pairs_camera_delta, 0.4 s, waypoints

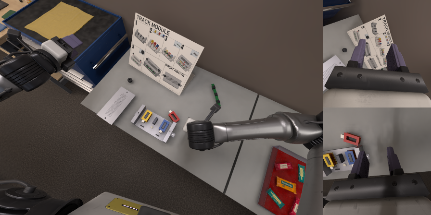R 145 82 539, 19 2 98, 87 46 -18, 41. L -310 -216 443, 26 -73 64, 69 -31 -65, 47. Base. Head 14 69. Camera 712, 0 -36 -93

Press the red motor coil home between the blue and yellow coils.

R: position x=+94 y=+28 z=-1 rotation rx=-0.4 ry=-0.6 rz=-0.2 | L: position x=+71 y=+8 z=+25 rotation rx=+26.2 ry=+6.5 rz=+15.7 | base forward=+0 left=+0 turn_left=+0.0
